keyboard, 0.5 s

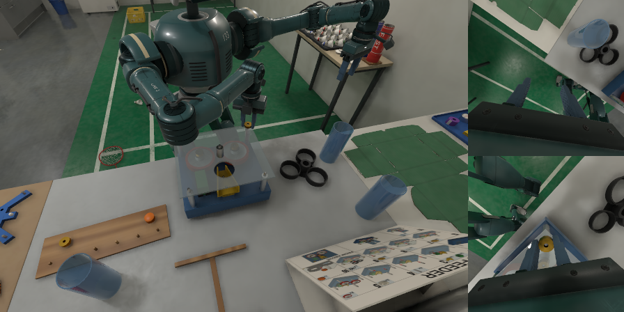R 59 525 615, 0 100 0, 96 0 -29, 27. L 433 401 763, 0 100 0, -81 0 -58, 60. Base. Camera 693, 1 76 65, 100 -1 0

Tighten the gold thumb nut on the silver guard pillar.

R> e2 z15
